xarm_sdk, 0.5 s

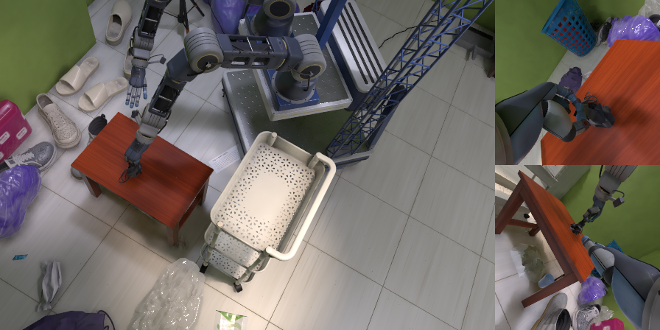R 732 -85 388, 11 25 -96, 40 88 27, 24, tips 46 87 63, 22 121 81, 3 127 89, -15 122 82. L 801 209 424, 1 0 -100, -78 -62 0, 0, tips 14 -30 90, 18 -39 91, 6 -37 54, -8 -36 48. Camera 794 877 1842, -25 -35 -90, -95 28 16
right.set_servo_cartesian([732.4, -84.6, 388.2, 164.2, -0.2, 155.8])
right.set_gripper_position(255)
right.move_thumb(46.4, 87.0, 62.8)
right.move_index(22.4, 120.7, 81.1)
right.move_middle(3.4, 126.7, 88.6)
right.move_ring(-14.6, 121.5, 81.6)
left.set_servo_cartesian([800.8, 208.6, 424.3, -179.9, -0.4, -51.5])
left.set_gripper_position(0)
left.move_thumb(14.0, -29.6, 90.0)
left.move_index(17.6, -38.8, 90.6)
left.move_middle(5.7, -37.1, 54.0)
left.move_ring(-8.2, -35.6, 48.2)

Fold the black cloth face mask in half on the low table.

right.set_gripper_position(253)
right.move_thumb(46.6, 86.7, 63.4)
right.move_middle(3.3, 129.4, 84.8)
right.move_ring(-14.5, 121.5, 81.6)
left.set_servo_cartesian([769.4, 179.2, 390.3, -179.8, -0.4, -51.5])
left.move_thumb(15.4, -33.1, 89.1)
left.move_index(17.1, -34.8, 87.5)
left.move_middle(5.7, -37.1, 53.9)
left.move_ring(-8.1, -34.8, 48.9)
